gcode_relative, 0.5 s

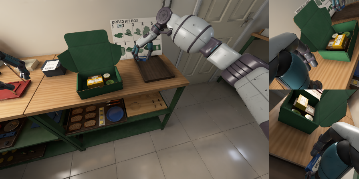R 839 -218 961, 4 -1 -100, 12 99 0, 44, tips 22 26 153, 30 87 154, 5 94 155. L 629 361 1057, 13 -11 -98, -76 63 -18, 36, tips 21 -30 153, 30 -87 154, 6 -86 154. Base. Camera 232 -19 1324, 67 -16 -73, -23 -97 0

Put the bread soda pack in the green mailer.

T1 G91 G1 X-39.3 Y94.2 Z11.1 A0.2 B-0.7 C5.5 S29.3
T1 M100 (thumb) -1.3 -0.9 0.0
T1 M100 (index) 0.1 -1.1 0.5
T2 G91 G1 X0.0 Y0.0 Z0.0 A0.0 B0.0 C0.0 S36.7
